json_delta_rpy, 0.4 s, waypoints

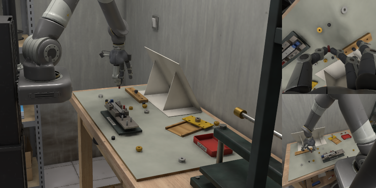R 441 354 139, 5 8 -100, 52 85 9, 4, tips 0 -15 175, 30 94 176, 0 13 177, -30 94 177. Base. Camera 54 -1498 707, 25 91 -32, 97 -25 3

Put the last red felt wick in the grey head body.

{"arm": {"position": {"x": -68.7, "y": -147.6, "z": 11.6}, "rotation": {"roll": -0.4, "pitch": 0.2, "yaw": -13.9}, "grip": 0.00, "thumb": {"thumb_x": 0.0, "thumb_y": 9.6, "thumb_z": -3.7}, "index": {"index_x": 0.0, "index_y": 0.1, "index_z": -0.1}, "middle": {"middle_x": 0.0, "middle_y": -15.5, "middle_z": -6.6}, "ring": {"ring_x": 0.0, "ring_y": -0.3, "ring_z": 0.1}}}
